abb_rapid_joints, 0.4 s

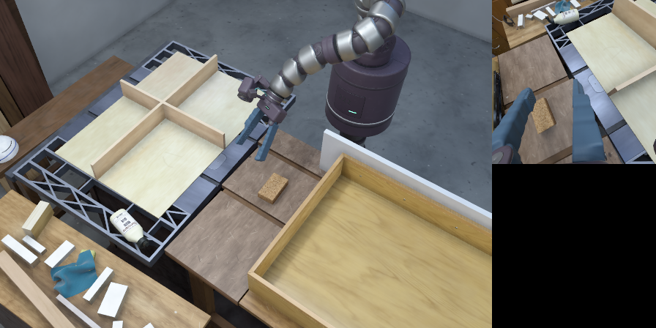R joints 23 9 -37 32 -31 -13 -84, 632 -160 157, 65 -22 -73, -31 -95 1, 91. Torso joints 284. Camera 1576 565 1502, -51 -38 -78, -60 80 0
MoveAbsJ [22.8,9.3,-37.3,31.9,-30.7,-13.3,-84.5], vmax, fine, tool0;
g_MoveTo 91.0;
Set_torso [284.5];

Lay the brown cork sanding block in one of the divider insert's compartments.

MoveAbsJ [14.5,12.2,-36.6,34.4,-11.2,-18.8,-109.1], vmax, fine, tool0;
g_MoveTo 94.0;
Set_torso [286.0];
